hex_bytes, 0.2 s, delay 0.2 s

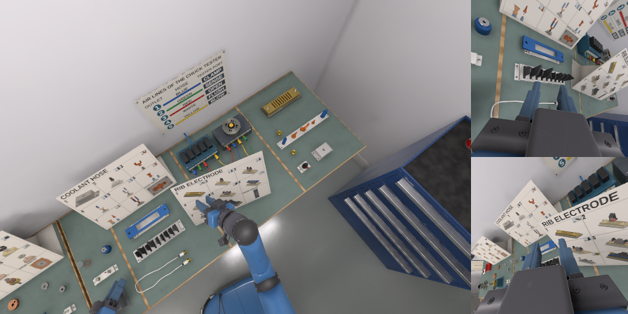R -156 809 106, -69 56 46, 73 54 43, 32. L -508 965 -192, 10 58 81, 76 -57 31, 32. Base. Camera 1157, -4 94 33, 100 5 0

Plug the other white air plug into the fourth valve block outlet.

7FD8057FF800800800A81800800800800800800A827118D8806
